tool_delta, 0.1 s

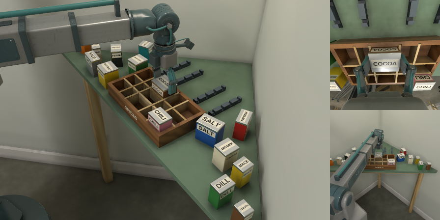R 0 640 848, 0 100 0, 58 0 -81, 69. Camera 711, 0 66 75, 100 0 0

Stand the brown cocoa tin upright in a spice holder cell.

R500500500500500500514
